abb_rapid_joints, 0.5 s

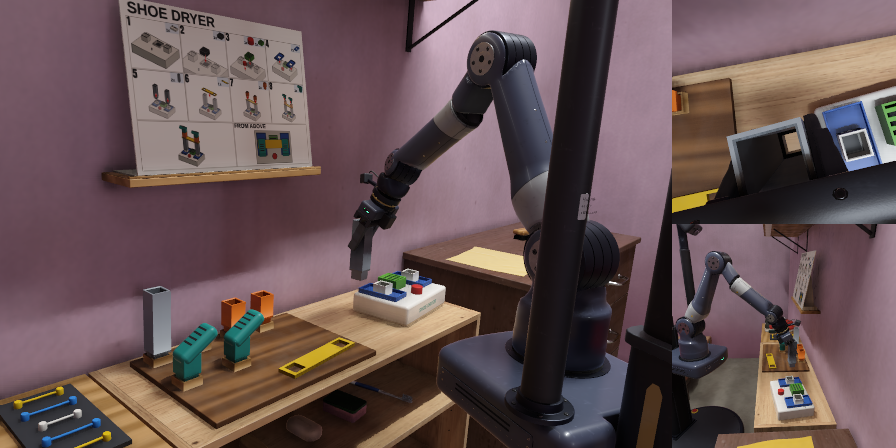R joints -7 36 89 23 31 -41, 593 116 917, 40 25 -88, 52 -85 -1, 37. Torso joints 465. Base. Camera -557 690 1227, 89 -40 -20, -40 -92 5
MoveAbsJ [-7.5,36.0,89.0,22.9,31.3,-40.8], vmax, fine, tool0;
g_MoveTo 36.7;
Set_torso [464.6];
Set_base [0.0,0.0,0.0];

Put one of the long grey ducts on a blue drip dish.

MoveAbsJ [1.9,37.8,87.1,27.2,34.3,-53.1], vmax, fine, tool0;
g_MoveTo 0.0;
